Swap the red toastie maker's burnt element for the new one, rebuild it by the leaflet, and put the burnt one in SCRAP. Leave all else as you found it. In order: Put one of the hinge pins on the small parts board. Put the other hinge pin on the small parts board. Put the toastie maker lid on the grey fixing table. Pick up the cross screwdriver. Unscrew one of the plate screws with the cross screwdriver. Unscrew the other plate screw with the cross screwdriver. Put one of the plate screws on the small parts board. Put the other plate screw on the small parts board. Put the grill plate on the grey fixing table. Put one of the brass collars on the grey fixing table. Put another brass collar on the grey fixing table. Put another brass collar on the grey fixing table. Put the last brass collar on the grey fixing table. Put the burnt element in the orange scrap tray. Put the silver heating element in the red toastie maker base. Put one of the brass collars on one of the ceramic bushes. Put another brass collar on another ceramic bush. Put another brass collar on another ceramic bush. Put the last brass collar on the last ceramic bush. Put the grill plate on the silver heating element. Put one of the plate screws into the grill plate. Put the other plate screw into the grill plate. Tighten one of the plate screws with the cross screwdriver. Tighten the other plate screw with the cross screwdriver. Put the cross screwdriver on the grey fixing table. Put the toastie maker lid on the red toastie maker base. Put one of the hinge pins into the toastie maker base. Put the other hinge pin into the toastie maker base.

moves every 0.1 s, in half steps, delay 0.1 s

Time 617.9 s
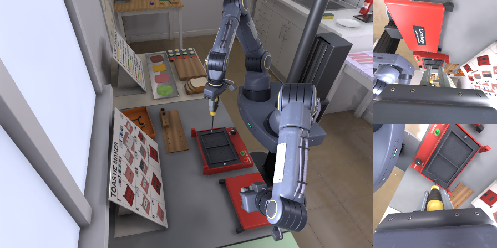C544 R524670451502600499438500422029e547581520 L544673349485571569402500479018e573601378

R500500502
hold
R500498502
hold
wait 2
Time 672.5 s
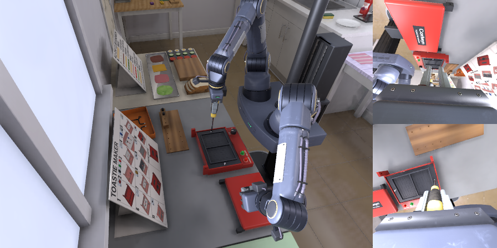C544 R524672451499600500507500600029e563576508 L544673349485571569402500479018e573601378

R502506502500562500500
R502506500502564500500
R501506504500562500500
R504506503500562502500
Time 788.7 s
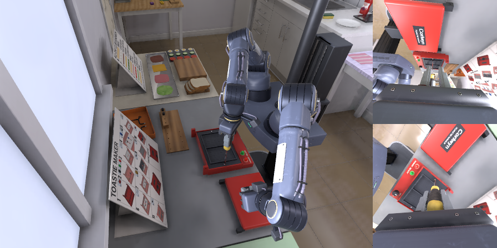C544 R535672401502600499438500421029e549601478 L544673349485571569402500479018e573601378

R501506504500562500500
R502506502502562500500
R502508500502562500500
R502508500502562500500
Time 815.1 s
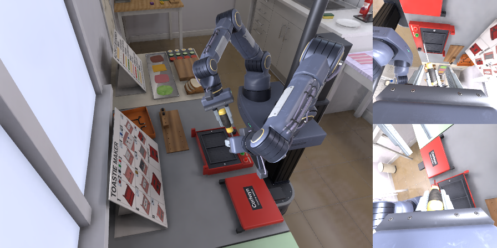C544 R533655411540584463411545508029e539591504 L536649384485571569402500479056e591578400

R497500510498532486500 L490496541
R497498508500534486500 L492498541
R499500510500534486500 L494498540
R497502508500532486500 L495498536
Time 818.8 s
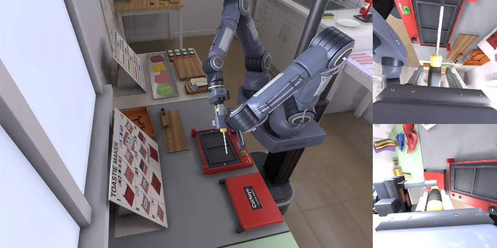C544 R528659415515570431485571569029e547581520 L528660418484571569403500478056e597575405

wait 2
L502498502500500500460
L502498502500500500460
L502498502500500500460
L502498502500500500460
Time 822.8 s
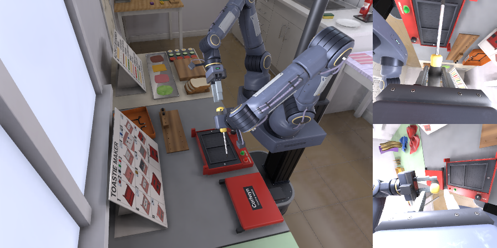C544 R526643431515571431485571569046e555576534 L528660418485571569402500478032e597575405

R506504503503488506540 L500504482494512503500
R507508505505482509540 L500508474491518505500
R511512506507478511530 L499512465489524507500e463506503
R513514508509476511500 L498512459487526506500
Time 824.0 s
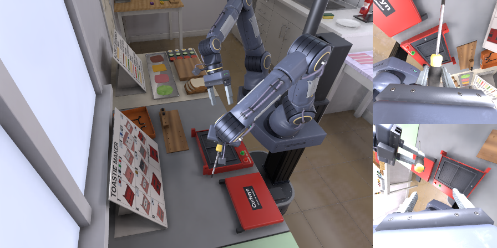C544 R531650434525584452440552560090e552577527 L527667395505586551405488529032e581580404

R513514506508474513500 L496512457485528508500
R512514504508474513500 L496514459485528508500
R512514504508474513500 L496514459485528508500
R512516502508476513500 L496518459485526506500
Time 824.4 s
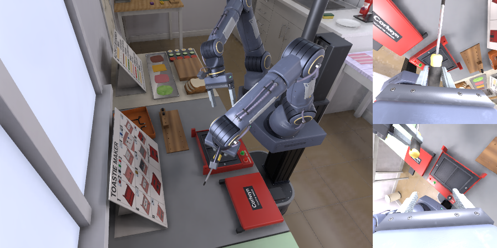C544 R533653434525589462425543550090e551578524 L526670386509591541413487548032e577582402

R514518502508474513500 L496524455485526506500
R514520500509474511500 L494528453485528508500
R514522498509474511500 L494532453487528508500
R515524496508474513500 L492536453485528508500
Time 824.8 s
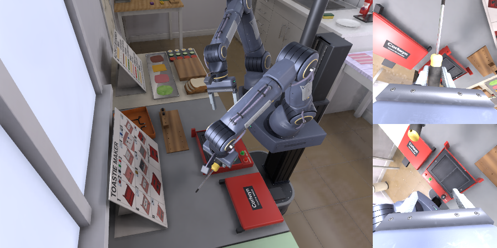C544 R535657434523593471413533538090e550579519 L524676376511595529425489565032e573585400

R515526494508474513500 L492540453485528508500
R515526492508474513500 L490542454485528508500
R514528490508474513500 L490544454485528508500
R512528488508474513500 L488542454485526508500
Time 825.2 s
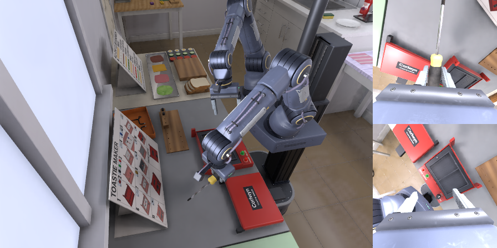C544 R538663432519596481405523522090e550581513 L522685366511598518440492580032e569589398

R512528489508474513500 L490540456484528510500
R512526489508476513500 L491540460485526508500
R513526492508474513500 L493544467487524508500
R511528491506474513500 L490548470489518507500
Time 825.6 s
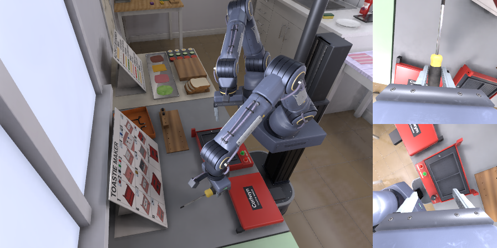C544 R540669429512599490401513506090e550583505 L520694357508600506457498590032e565592395

R511528491506474513500 L495556479494510503500
R514526490508474513500 L500562488
R513524492508476513500 L502560498
R509520493507480511500 L502552502
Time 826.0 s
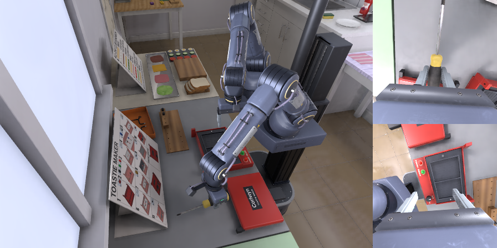C544 R542675427505600497401504488090e552585499 L519706353506600502463501593032e561599392

R506514497503486506500 L501536504
R504508499501492504500 L502520502
R504504501 L502506502
hold
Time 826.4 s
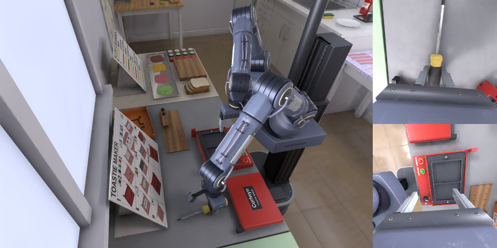C544 R543678426500600500402500479090e553586496 L519713353506600502463501593032e559601391

R502498502500500500500
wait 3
L500498502
L502500502
L501502504
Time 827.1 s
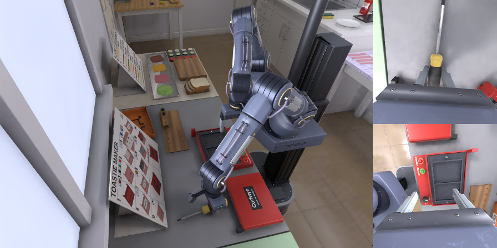C544 R543678426500600500402500479090e553586496 L519713353506600502463501593032e558602391

L503504505
L501504504
L501504504
L501504504
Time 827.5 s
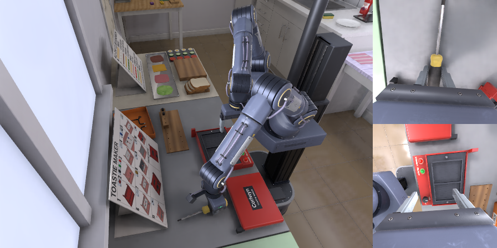C544 R543678426500600500402500479090e553586496 L519715353506600502463501593032e558602391

L502504502
L502504502
L502504502500502502500e494504503
L501504504
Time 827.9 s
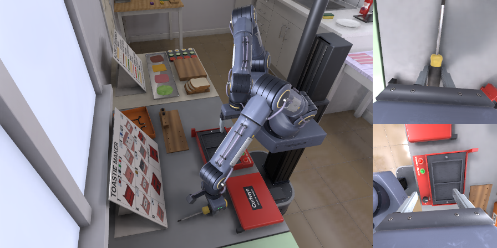C544 R543678426500600500402500479090e553586496 L519716354506600502463500593032e557603391

L502504502
hold
L502498502
hold
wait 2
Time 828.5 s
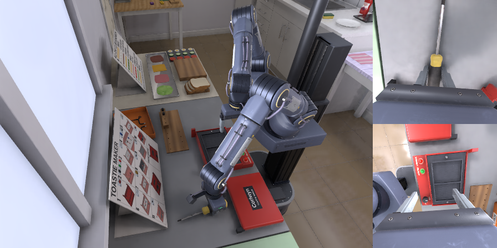C544 R543678426500600500402500479090e553586496 L519716354505600502464500593032e557603391

hold
hold
L502498502500500500524
hold
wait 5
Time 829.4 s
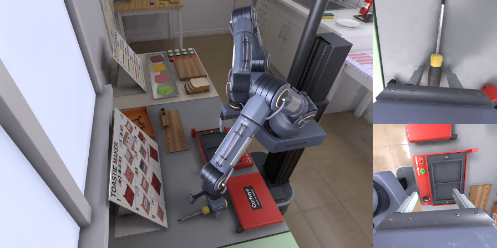C544 R543678426500600500402500479090e553586496 L519716354506600502464500593056e557603391

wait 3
L502492502
L502484502
L502470502
L502458500
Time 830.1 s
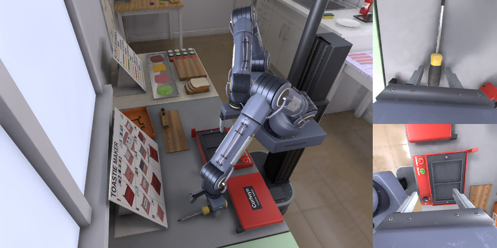C544 R543678426500600500402500479090e553586496 L519714354506600502464500593056e558601391

L502450500
L502452502
L501464504
L501478504
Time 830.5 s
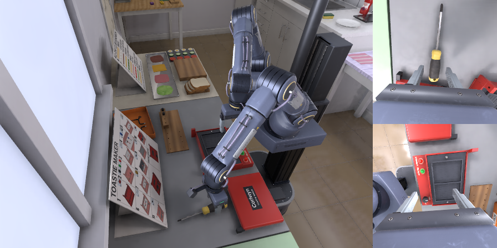C544 R543678426500600500402500479090e553586496 L519705354505600502464500593056e562597393

hold
L500494502
hold
hold
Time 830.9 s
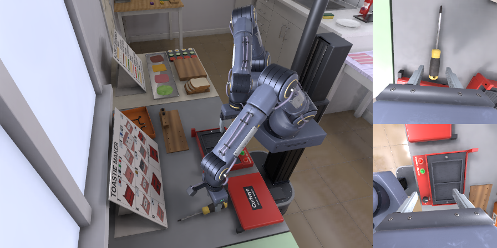C544 R543678426500600500402500479090e553586496 L519704354506600502464500593056e562596394

L504496501500502500534
R502500498 L506494499500506500500
R505500497 L511490495500514500500
R505502493 L515486492500522500500
R505502491 L520482489500528502500
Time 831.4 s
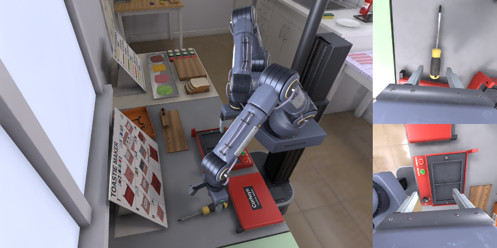C544 R543678425500600500402500479090e553586495 L520703353506600502470500595073e564595393

R506504489 L522480489500530502500
R508504487 L522480487500532502500
R508506483 L522480485502532500500
R509506479 L524482485502532500500
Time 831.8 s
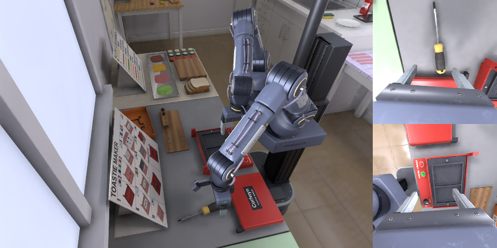C544 R545679422500600500402500479090e553588492 L525699350505600501491500600090e569593391

R510506475 L524480485500532502500
R510508473 L524480487500532502500
R510508471 L522480489500530500500
R512512469 L522482487500530500500
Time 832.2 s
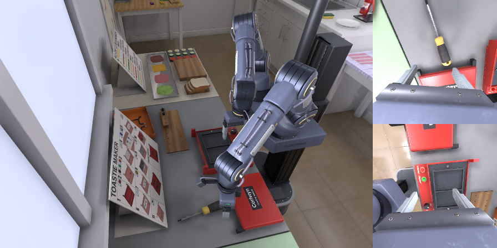C544 R546681416500600500402500479090e554591487 L529696347504600500514499599090e574591389

R513512465 L522482487500532502500
R513512463 L524484487500532502500
R513512463 L524486489500532500500
R513512465 L528488490502532500500
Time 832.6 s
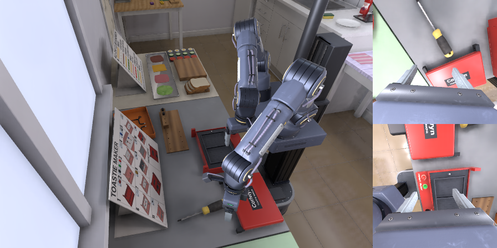C544 R548683409500600500402500479090e555596480 L534693343503600499536499593090e579589388

R511512465 L530490488502532500500
R513514463 L534492487500532502500
R515514462 L536494487500532502500
R515516466 L540498485500532502500
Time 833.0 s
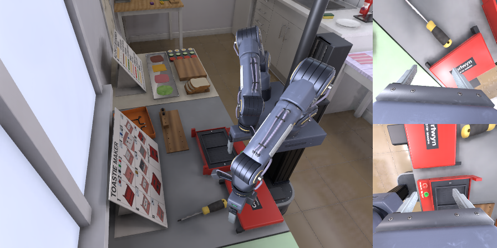C544 R551687401500600500402500479090e557601473 L540691341503600499557499582090e584588387

R512518469 L542500488500530500500
R510526475 L542500490500530500500
R509534481 L542500490500532502500
R506538489 L542500490502532502500
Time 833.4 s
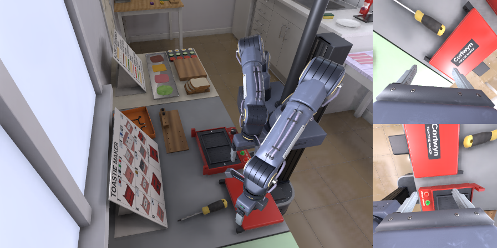C544 R553691395500600500402500479090e558607468 L548691338502600499574499568090e589587386

R503540494 L542500490502532500500
R500540498 L542502490500532500500
R500542502 L540504489500532502500
R501540504 L540502489500532502500
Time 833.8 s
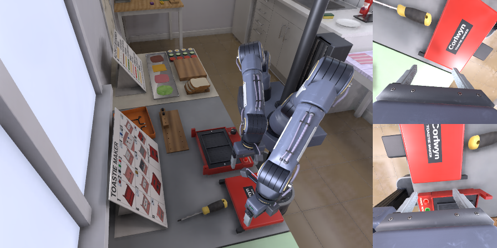C544 R553700393500600500402500479090e558611465 L556692335501600500587499549090e594586385

R501538504 L540504489500532502500
R502532502 L535510493500532500500
R502528502 L531516494500530500500
R502524502 L525532493500520500500
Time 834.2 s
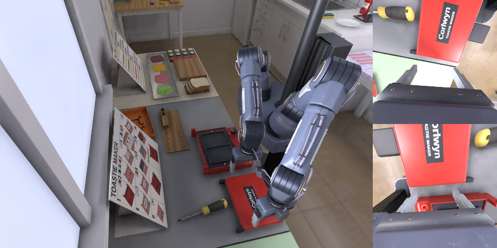C544 R553707393500600500402500479090e558615463 L564694333500600500596500528090e597586384

R500522502 L521548495
R500518502 L512560500
R500516502 L506562503
R500512502 L502556502
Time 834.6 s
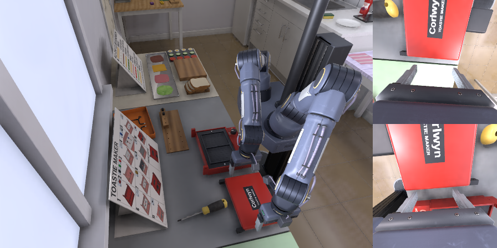C544 R553712393500600500402500479090e557617462 L567704332500600500598500522090e595591379

R500508500 L502548502
R502504500 L500532500
R502502502 L500518502
L500508502
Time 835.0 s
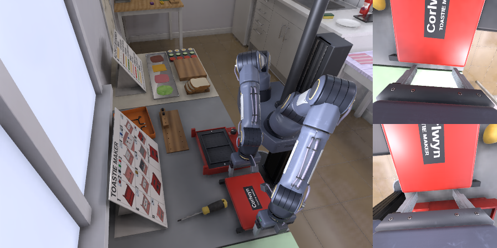C544 R553714393500600500402500479090e557618462 L567714331500600500598500522090e593595375

hold
hold
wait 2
R502500500 L499496504
L499496506
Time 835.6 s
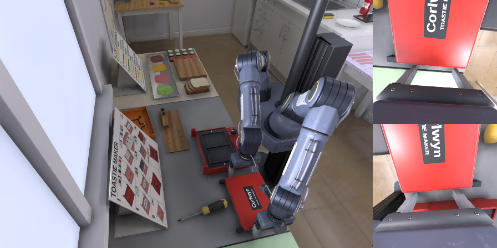C544 R553714393500600500402500479090e557618462 L567714332500600500597500522090e592595375

R502498500 L499496508
R502498500 L499496508
R502498498 L499498506500502502500
L501498504
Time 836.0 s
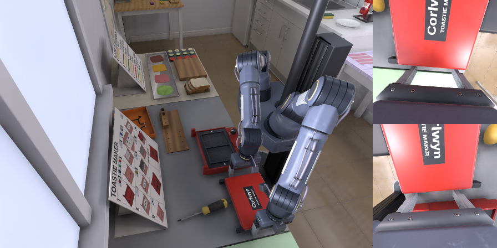C544 R553714392500600500402500479090e557618461 L566714333500600500598500522090e592595375

L501498504500500500500
hold
hold
hold
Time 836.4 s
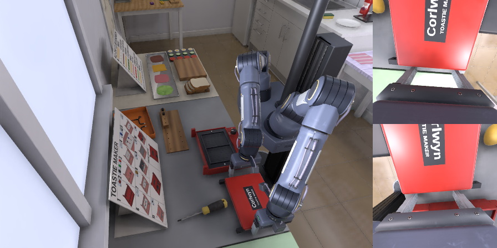C544 R553714392500600500402500479090e557619461 L566714333500600500598500522090e592594375

R503498496 L501498506
R503498492 L498498512
R506498489 L498496516
R506498485 L497498520
R506498483 L495498523
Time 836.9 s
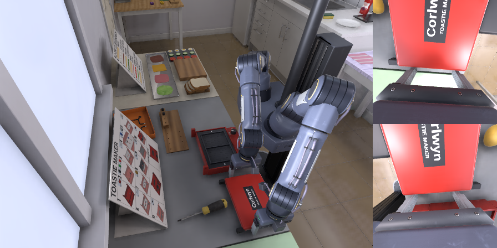C544 R553714392500600501402500478090e558620460 L566714333500600499598500522090e592594376

R507496481 L494500525
hold
hold
hold
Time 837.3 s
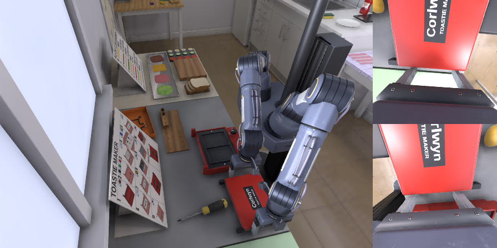C544 R553714391499600503402500478090e558620460 L566714333500600497598500522090e592594376

hold
hold
R509496481
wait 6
L494500527
R509492481 L494496527
R509488481 L494492527
R509482481 L494490525
R509476481 L494488527
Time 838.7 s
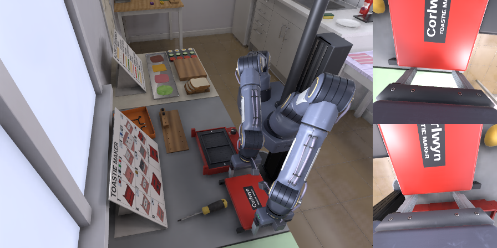C544 R553714391499600503402500478090e558620460 L566713333500600497598500522090e593593377

R509474481 L494486527
R509474481 L494486527
R509474479 L494486527
R509474479 L494486527
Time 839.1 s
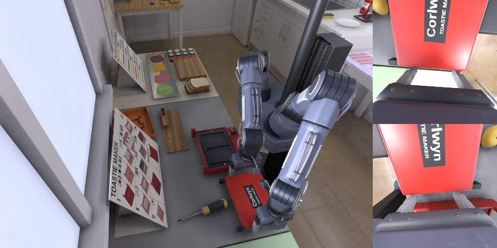C544 R553711391499600503402500478090e559619461 L566710333500600497598501522090e594591379

R509474481 L496486530
R509472481 L496486530
R511474481 L494486529
R509474479 L494488527
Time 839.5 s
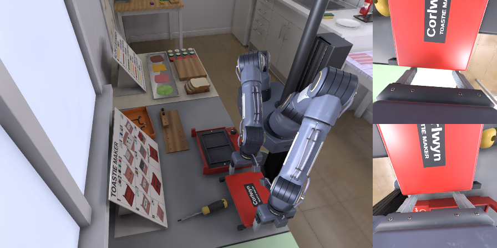C544 R553709392499600503402500478090e559617461 L566707333500600497597501522090e595590380

R509478479 L494490527
R509480479 L494494527
R511484481
hold
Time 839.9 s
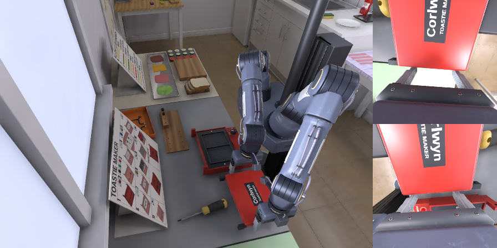C544 R553707391499600503402500478090e559617462 L566705333500600497598501522090e595589381

hold
hold
R509486481 L496498528
R509484481 L496496528
R509480481 L494494527
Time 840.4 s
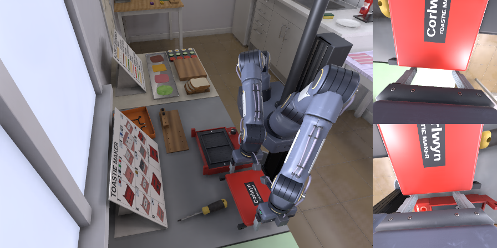C544 R553706392499600503402500478090e559617462 L566705333500600497598501522090e595589381

R509476481 L494490527
R509472481 L494484527
R511468481 L494480527
R511468481 L494478527
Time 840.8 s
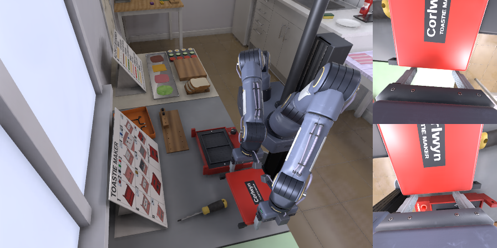C544 R553703392499600503402500478090e559615462 L566702333500600497598501522090e596588382

R509466479 L494478527
R509466481 L494480527
R508466483 L494480529
R508468485 L494480531
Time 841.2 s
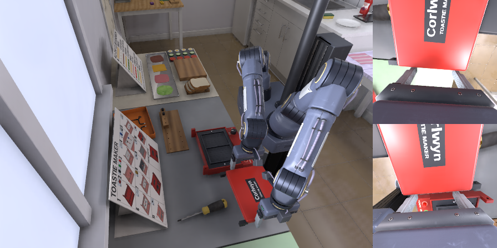C544 R553699392499600503402500478090e559613463 L566698333500600497597501522090e598586384

R506470489 L491480533
R503472492 L489484539
R503474496 L486486540
R502478498 L486490542
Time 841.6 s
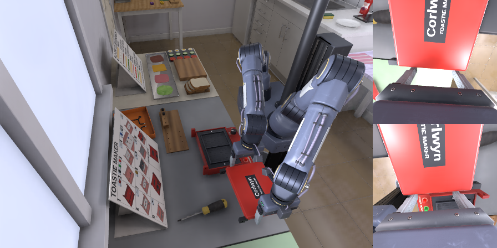C544 R552696394499600503402500478090e558610466 L565694335500600497597501522090e599584386

R502480500 L486492544
R500484500 L486494544
R500486502 L486496544
R500486502 L486498544
